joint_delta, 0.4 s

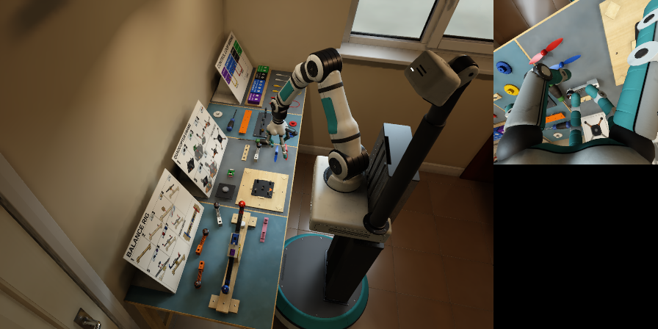R joints 50 33 118 0 29 -62, 354 -349 134, 0 1 -100, 98 20 0, 36, tips 0 -26 146, 112 -37 129, 15 21 147, -15 21 146, -113 -37 129. Torso joints 780. Base. Camera 279 887 1378, 12 -64 -76, -98 -19 1

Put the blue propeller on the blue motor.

R531607430494459475501i500500500m500500500r500500501l500500501
